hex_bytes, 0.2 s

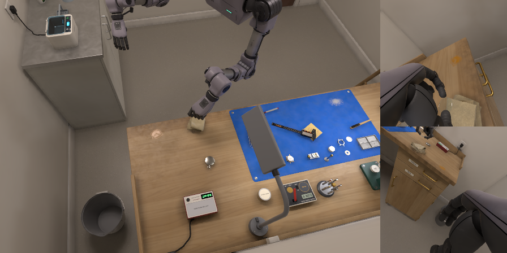R -346 1036 1104, 0 100 0, 17 0 -99, 44, tips 15 17 124, 23 76 125, 5 77 125, -13 76 121, -34 77 109. L 65 1083 659, -2 100 -1, 82 2 57, 13, tips 15 -26 109, 22 -63 109, 5 -45 64, -12 -42 58, -28 -40 52. Base. Camera 1178, 2 88 48, 100 -2 0

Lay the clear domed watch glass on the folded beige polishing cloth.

8008008008008008008B68008008008008008008008008008008008008008008007FF80687B800800800FFF800800800800800800800800800800800800800800800800800804
